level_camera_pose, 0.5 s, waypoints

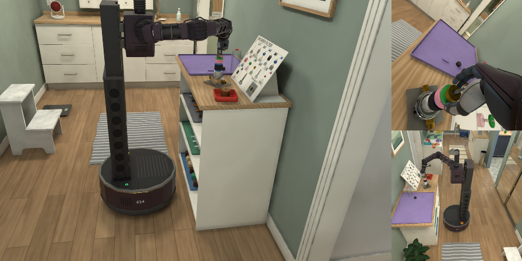R 156 428 1760, 0 100 -1, 9 1 100, 40, tips 12 13 104, 20 66 105, 5 66 105, -8 33 54, -18 33 48. Base. Camera 1463, 2 46 89, 100 -5 0
R539607690500600499509501600040t500500500i500500500m500500500r500500500l500500500 B500500500

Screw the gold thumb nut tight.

R539607690500600500442500581010t503530492i498483497m499483496r500500499
